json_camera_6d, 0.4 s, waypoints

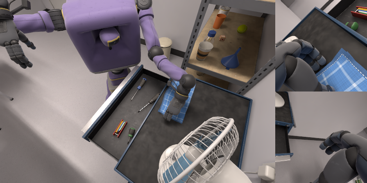R -404 -137 477, 6 56 83, 22 80 -56, 83, tips 17 -11 104, 26 92 107, 7 92 107. L 173 118 690, 5 56 83, 51 -73 46, 44, tips 16 -10 106, 26 -70 107, 7 -70 107. Camera 772, -6 -56 -83
{"right": {"position": [-0.404, -0.137, 0.477], "rotation": [0.973, -0.218, 0.075, 0.223, 0.801, -0.556], "gripper": 0.083, "thumb": [0.017, -0.011, 0.104], "index": [0.026, 0.092, 0.107], "middle": [0.007, 0.092, 0.107]}, "left": {"position": [0.173, 0.118, 0.690], "rotation": [-0.857, -0.399, 0.326, 0.513, -0.727, 0.457], "gripper": 0.044, "thumb": [0.016, -0.010, 0.106], "index": [0.026, -0.070, 0.107], "middle": [0.007, -0.070, 0.107]}}

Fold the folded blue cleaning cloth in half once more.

{"right": {"position": [-0.404, -0.137, 0.477], "rotation": [0.973, -0.218, 0.077, 0.224, 0.803, -0.553], "gripper": 0.083, "thumb": [0.017, -0.011, 0.104], "index": [0.026, 0.092, 0.107], "middle": [0.007, 0.092, 0.107]}, "left": {"position": [0.175, 0.117, 0.696], "rotation": [-0.852, -0.403, 0.335, 0.521, -0.720, 0.459], "gripper": 0.031, "thumb": [0.017, -0.016, 0.106], "index": [0.026, -0.061, 0.107], "middle": [0.007, -0.061, 0.107]}}
